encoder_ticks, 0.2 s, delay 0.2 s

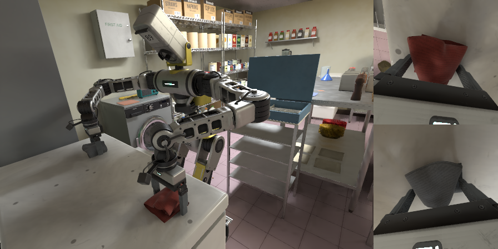R joints 86 42 -96 97 -94 82 -118, 461 -183 873, 0 0 -100, -12 -99 0, 110. L joints 78 64 -87 94 84 -82 31, 453 354 866, 0 0 -100, 2 -100 0, 110. Torso joints 390. Base. Camera 717 721 1266, -66 -67 -34, -70 71 -6
3023,2525,959,3153,975,2982,709,110,2933,2775,1061,3114,3007,1110,2403,110,390,0,0,2048

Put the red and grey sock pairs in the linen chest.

3020,2525,957,3152,972,2978,709,110,2930,2774,1061,3113,3005,1113,2403,110,390,0,0,2048
